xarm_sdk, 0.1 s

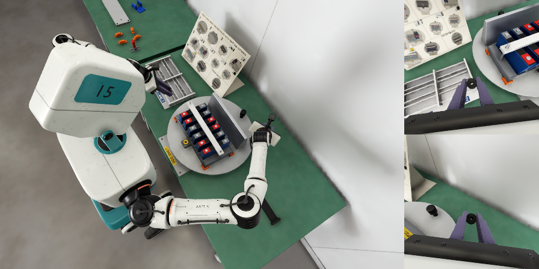R 706 -210 157, 68 22 -70, 31 -95 0, 27. L 428 253 136, 54 -20 -82, -35 -94 0, 28. Base. Camera 106 -384 1096, 30 31 -90, 81 -59 6
right.set_servo_cartesian([706.4, -210.1, 157.0, 179.6, -45.5, 18.4])
right.set_gripper_position(182)
left.set_servo_cartesian([427.9, 252.6, 135.9, 180.0, -35.0, -20.3])
left.set_gripper_position(189)
base.move(0.0, 0.0, 0.0)

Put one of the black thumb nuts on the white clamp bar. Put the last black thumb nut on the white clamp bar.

right.set_servo_cartesian([659.9, -207.4, 179.0, 179.9, -45.0, 24.2])
right.set_gripper_position(0)
left.set_servo_cartesian([433.5, 210.6, 160.9, 180.0, -35.0, -20.8])
left.set_gripper_position(125)
base.move(0.1, 0.0, 0.0)
